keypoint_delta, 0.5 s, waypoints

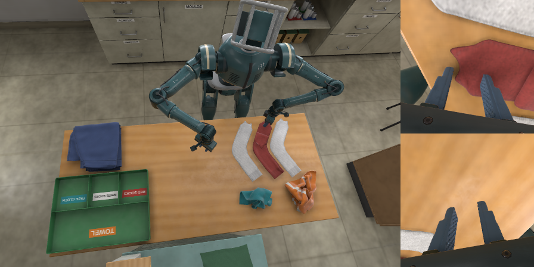R 114 1162 400, 0 100 0, -79 0 61, 30. L 547 1304 638, -2 100 -6, -38 -6 -92, 40. Base. Camera 1323, 7 92 38, 100 -8 0

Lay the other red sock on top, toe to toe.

R500500500 L499505500 B500500500
